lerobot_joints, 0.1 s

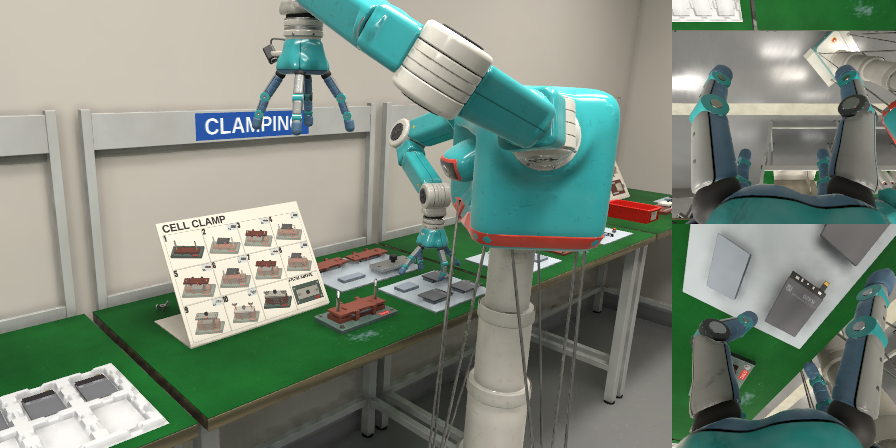R joints 51 63 -113 143 28 -70 -14, 148 -270 94, 0 -1 -100, -52 85 0, 77, tips 0 -45 124, 94 0 111, 0 45 123, -96 0 108. L joints 88 73 -51 96 -72 115 -42, 427 335 538, 0 0 -100, 0 -100 0, 126, tips 0 73 123, 73 0 123, 0 -73 123, -73 0 123. Torso joints 600. Base. Camera 313 1237 614, 6 -97 -25, -100 -7 2
{"right_j1.pos": 50.6, "right_j2.pos": 62.6, "right_j3.pos": -112.8, "right_j4.pos": 143.4, "right_j5.pos": 27.6, "right_j6.pos": -69.9, "right_j7.pos": -14.0, "right_grip.pos": 61, "right_thumb_x.pos": 0.0, "right_thumb_y.pos": -45.2, "right_thumb_z.pos": 123.5, "right_index_x.pos": 93.5, "right_index_y.pos": 0.0, "right_index_z.pos": 111.0, "right_middle_x.pos": 0.0, "right_middle_y.pos": 45.0, "right_middle_z.pos": 123.1, "right_ring_x.pos": -96.1, "right_ring_y.pos": 0.0, "right_ring_z.pos": 108.5, "left_j1.pos": 88.5, "left_j2.pos": 73.1, "left_j3.pos": -51.2, "left_j4.pos": 95.8, "left_j5.pos": -72.3, "left_j6.pos": 115.3, "left_j7.pos": -41.8, "left_grip.pos": 100, "left_thumb_x.pos": 0.0, "left_thumb_y.pos": 72.7, "left_thumb_z.pos": 123.1, "left_index_x.pos": 72.8, "left_index_y.pos": 0.0, "left_index_z.pos": 123.1, "left_middle_x.pos": 0.0, "left_middle_y.pos": -72.8, "left_middle_z.pos": 123.1, "left_ring_x.pos": -72.8, "left_ring_y.pos": 0.0, "left_ring_z.pos": 123.1, "t1.pos": 600.0, "forward.pos": 0.0, "left.pos": 0.0, "turn_left.pos": 0.0}

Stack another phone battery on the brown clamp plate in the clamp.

{"right_j1.pos": 46.7, "right_j2.pos": 62.7, "right_j3.pos": -115.6, "right_j4.pos": 140.3, "right_j5.pos": 21.3, "right_j6.pos": -67.4, "right_j7.pos": -13.2, "right_grip.pos": 61, "right_thumb_x.pos": 0.0, "right_thumb_y.pos": -44.6, "right_thumb_z.pos": 123.5, "right_index_x.pos": 96.7, "right_index_y.pos": 0.0, "right_index_z.pos": 108.0, "right_middle_x.pos": 0.0, "right_middle_y.pos": 45.4, "right_middle_z.pos": 123.1, "right_ring_x.pos": -96.0, "right_ring_y.pos": 0.0, "right_ring_z.pos": 109.3, "left_j1.pos": 88.3, "left_j2.pos": 73.2, "left_j3.pos": -51.2, "left_j4.pos": 96.0, "left_j5.pos": -72.3, "left_j6.pos": 115.1, "left_j7.pos": -41.7, "left_grip.pos": 100, "left_thumb_x.pos": 0.0, "left_thumb_y.pos": 72.7, "left_thumb_z.pos": 123.1, "left_index_x.pos": 72.8, "left_index_y.pos": 0.0, "left_index_z.pos": 123.1, "left_middle_x.pos": 0.0, "left_middle_y.pos": -72.8, "left_middle_z.pos": 123.1, "left_ring_x.pos": -72.8, "left_ring_y.pos": 0.0, "left_ring_z.pos": 123.1, "t1.pos": 601.2, "forward.pos": -0.1, "left.pos": 0.0, "turn_left.pos": 0.0}
